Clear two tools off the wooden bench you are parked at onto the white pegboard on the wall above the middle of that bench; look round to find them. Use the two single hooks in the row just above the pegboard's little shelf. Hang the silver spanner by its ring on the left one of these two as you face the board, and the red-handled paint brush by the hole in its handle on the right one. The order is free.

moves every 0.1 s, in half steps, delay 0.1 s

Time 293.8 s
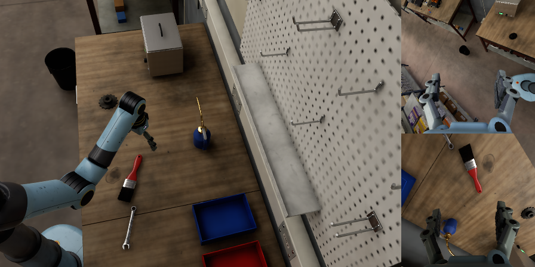C557 R453775419501600501416500554104e411745356 L261631464513577562564542435104e206638391

hold
R498502499502506501500
R497506498502514504496
R493510496504526505500
R492512494506534506495
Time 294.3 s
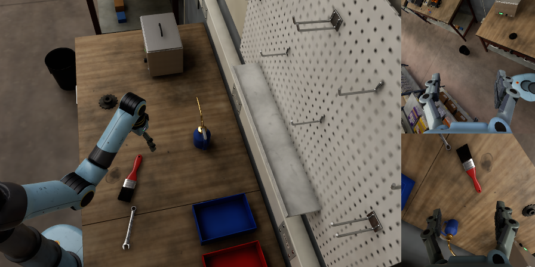C557 R452776419499600502420498560100e411745355 L261631464513577562564541435104e206639391

R492514494506538506500
R492514494504538508500 L499498497
R491514496506538509500
R491514496507538507495
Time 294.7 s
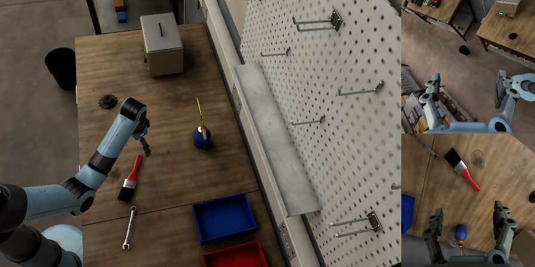C557 R451779418495600506439492579098e411747352 L261631464513577562564542435104e206638391

R491514496507538507500
R492516494506538509497
R492514494506538509500
R492514494507538507500
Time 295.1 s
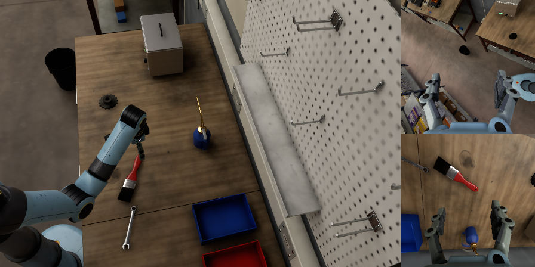C557 R449782417492599513463485592090e411749347 L261631464513577562564541435104e206638391

R491514496507538507500
R491514496507536507495
R492514494504538508500
R492514494504538508500
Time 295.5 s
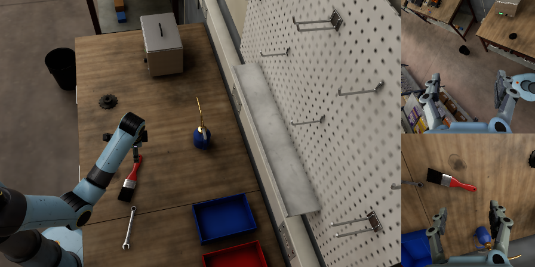C557 R447784416492598520489480597085e410752342 L261631464513577562564541435104e206638391

R492516494506538509500
R492516494507538507495
R492514494507538507500
R491514496506538506500
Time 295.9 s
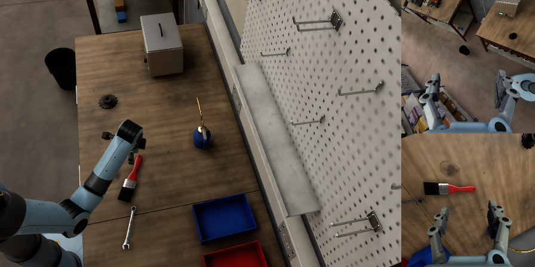C557 R445788415492596526517476596080e408754337 L261631464513577562564542435104e206638391

R492514497506538506500
R492514497506538509495
R493514496506538509500
R493514493507538507500
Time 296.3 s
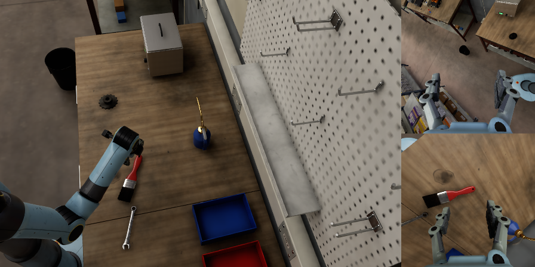C557 R444791415495595531543474586075e405756332 L261631464513577562564541435104e206638391

R492514494507538507500
R492516494506538506495
R493514496506538506500
R493514496507538507500
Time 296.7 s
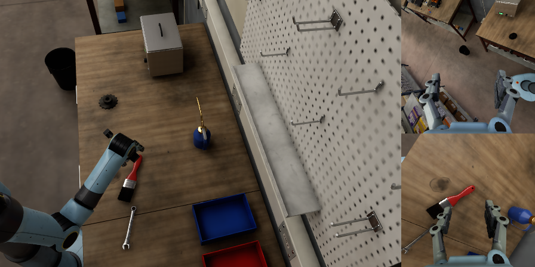C557 R442794414499593536566473570070e401758327 L261631464513577562564542435104e206638391

R492514494506538509500
R492514494506538509495
R492514494506538506500
R492516494506538506500
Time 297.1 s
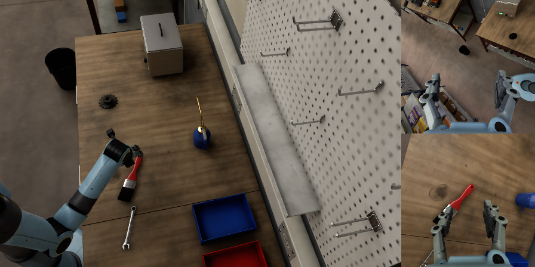C557 R441797413504591540584475548065e396759324 L261631464513577562564542435104e206638391

R492516494506538506500
R493514496507538507500
R493514496507538507500
R494514494506538506503
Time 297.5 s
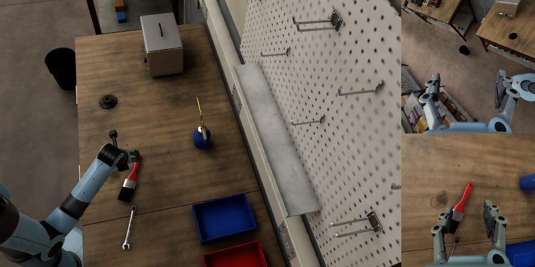C557 R439800412511590542595478523065e390760321 L261631464513577562564542435104e206638391

R493514493504538508503
R492514494507538507496
R492514494507536507500
R492514494506536506500
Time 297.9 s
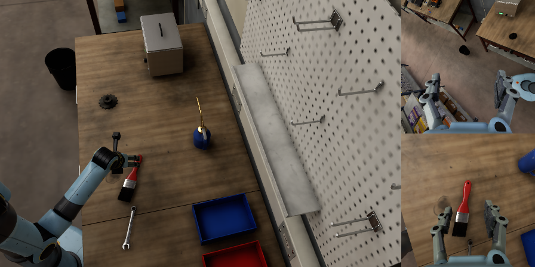C557 R438803410517589543598483496065e385760320 L261631464513577562564542435104e206638391

R496510495504532505500
R496510495502524504500
R497506498502514504500
R498502499502506501500
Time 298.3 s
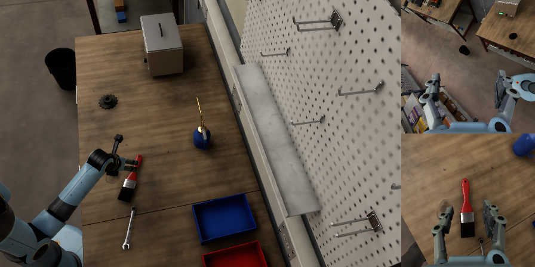C557 R437805410522588541596487476063e380760320 L261631464513577562564542435104e206638391

hold
hold
R503518507491500506503
R507538514482500512497
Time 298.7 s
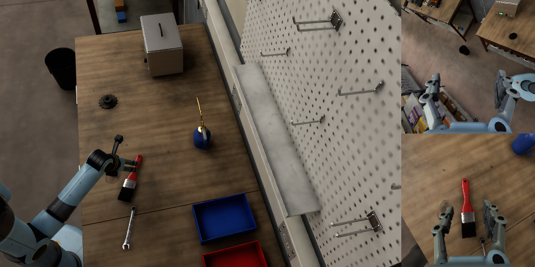C557 R437805410523588541596488474063e379760320 L261631464513577562564542435104e206638391

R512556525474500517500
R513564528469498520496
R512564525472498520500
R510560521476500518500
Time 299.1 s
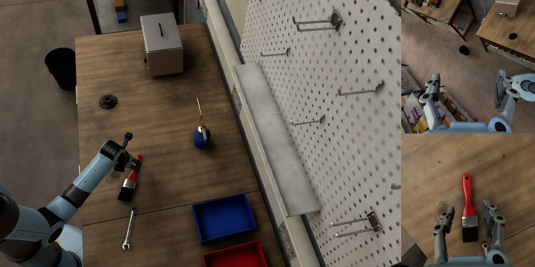C557 R439818415511597524597495476058e388758331 L261631464513577563564542435104e206638391

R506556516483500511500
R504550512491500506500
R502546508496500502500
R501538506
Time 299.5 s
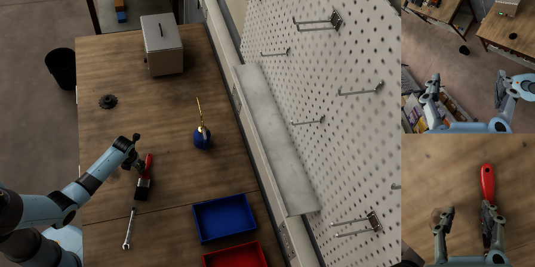C557 R440829418503599513597500476058e397754343 L261631464513577562564542435104e206638391

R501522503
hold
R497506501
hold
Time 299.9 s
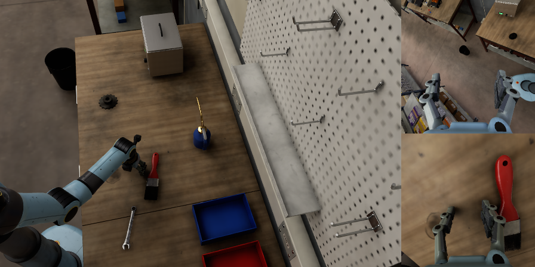C557 R441832418504599513597499476058e399753346 L261631464513577563564542435104e206638391

R497502501
R497486501
R500466500
R512452501502496501500
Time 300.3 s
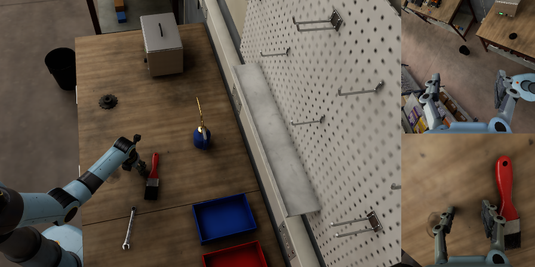C557 R441831419504599513597499476058e398753346 L261631464513577562564542435104e206638391

R527454499502492501500
R553472500502486501500
R572490500500480500500
R571506502500480500500
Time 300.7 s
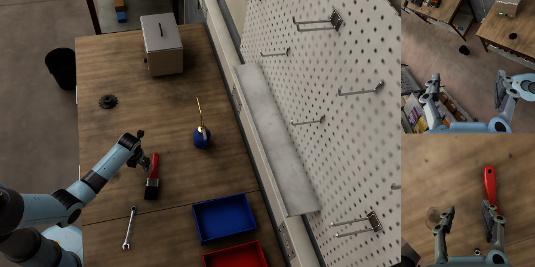C557 R448823419503599514599500483058e402753344 L261631464514577563564541435104e206638391

R557514502500484500500
R535526502500490500500
R519534503
R507538504
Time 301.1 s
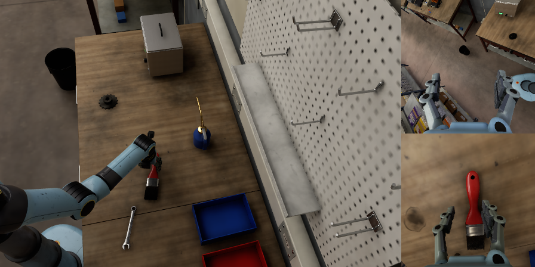C557 R458827419501599514600500493058e412748349 L261631464513577562564542435104e206638391

R501534506
R498520503
hold
hold
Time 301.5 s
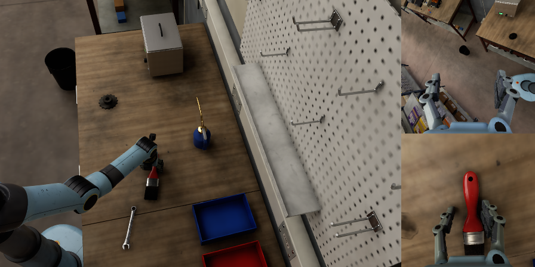C557 R459832420502599513600499493058e415745352 L261631464514577563564542435104e206638391

hold
R502500501501498503495
R506494502501498503488
R509496504
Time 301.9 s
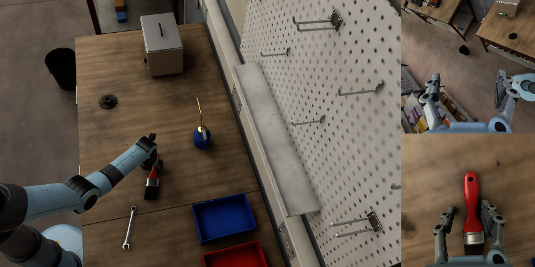C557 R459832420502599513600499493052e415745353 L261631464513577562564542435104e206638391

R508502503502500501493
R506504502
R500506500
hold
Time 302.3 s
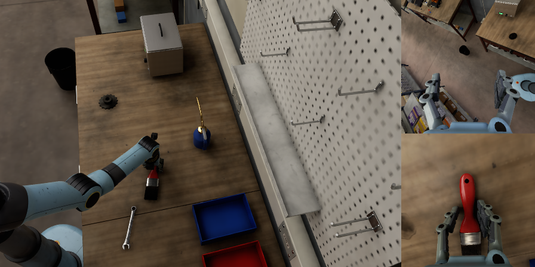C557 R461832420502599514600499493040e417744354 L261631464513577563564542435104e206638391

hold
R497506501501498503460
hold
hold
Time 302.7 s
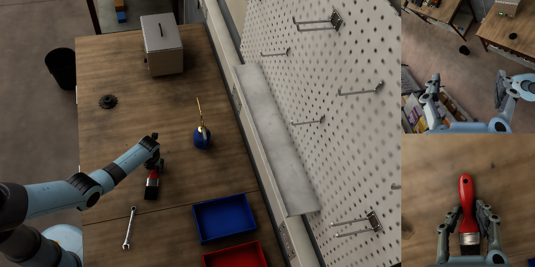C557 R462832420502599513600499494030e417743354 L261631464513577563564542435104e206638391

hold
R492504497
R492490497
R494470498
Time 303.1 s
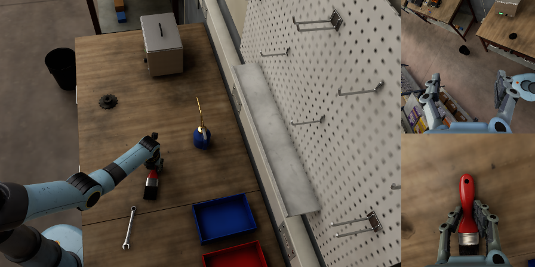C557 R461832420501599514600500494026e417743354 L261631464513577562564542435104e206638391

R500440500
R500420500
R502410501
R503406499
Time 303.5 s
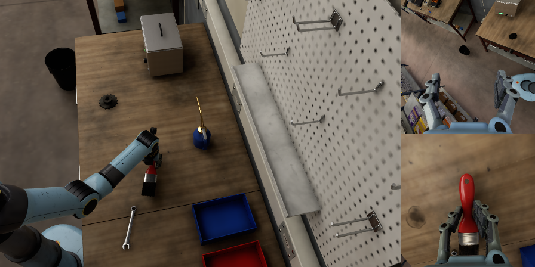C557 R461819420501599514600500494026e415747349 L261631464513577562564542435104e206638391

R503406499
R501408498
R500416500
R500428500
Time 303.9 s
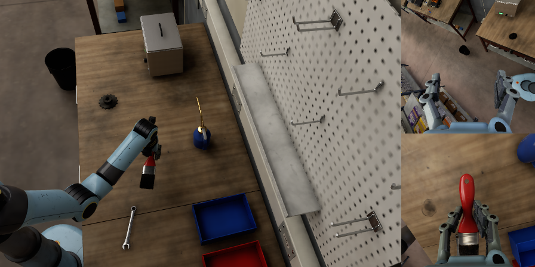C557 R461801420501599514600500494026e414748347 L261631464513577562564542435104e206638391

R500446500
R500462500
R500478500
hold
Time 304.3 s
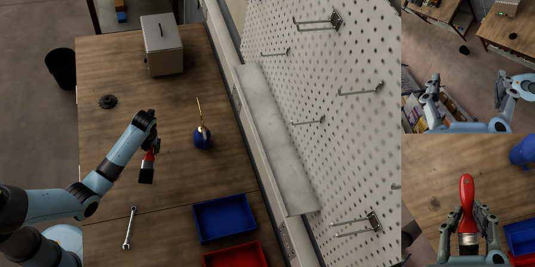C557 R461791420501599514600500494026e416747348 L261631464513577562564542435104e206638391

hold
hold
R505490496501492496500
R513480492500482493500
R519470486499472490500
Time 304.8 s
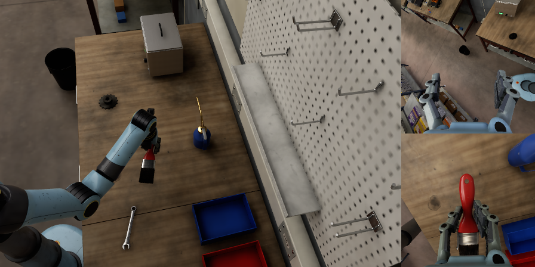C557 R462789420502599514600498498026e416747348 L261631464513577562564542435104e206638391

R522464486499468487500
R524460485500464486500
R524460485500464486500
R524462485497464486500
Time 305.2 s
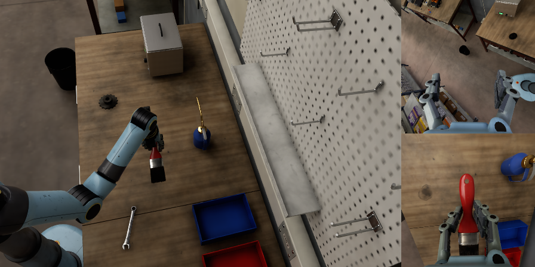C557 R466782417508599515597489521026e418747346 L261631464513577562564542435104e206638391

R524462482496464485500
R526460483496464485500
R524460485496464485500
R524460485496464485500
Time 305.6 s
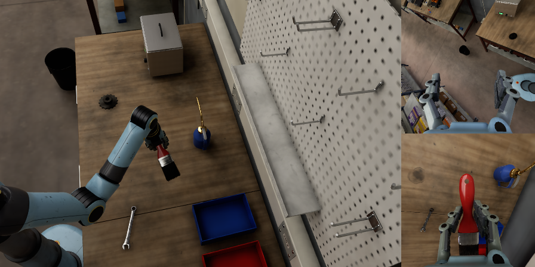C557 R471774414514598515587480545026e421747344 L261631464513577562564542435104e206638391

R524460485496464485500
R524460485496466485500
R526460483494466484500
R526458483493466486500
